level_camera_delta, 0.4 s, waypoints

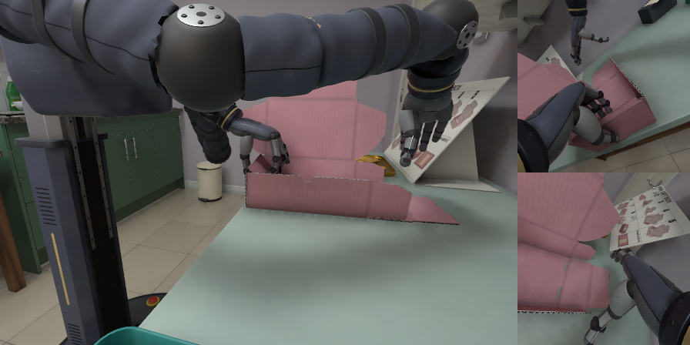R 274 107 469, -1 100 -1, 50 2 86, 96, tips 15 -36 106, 21 130 107, 4 130 108, -13 131 105, -31 125 83. L 27 157 550, 26 96 -6, -94 27 21, 35, tips 17 -1 125, 26 -51 121, 5 -52 126, -10 -48 117, -28 -83 109. Base. Camera 1011, 0 27 96, 100 -1 0

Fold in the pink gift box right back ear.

R510515521494494502500t500500500i500500500m500500501r500500500l500500499 L500501500500500500485t499482500i496508496m500504498r500503498l500501500 B500500500
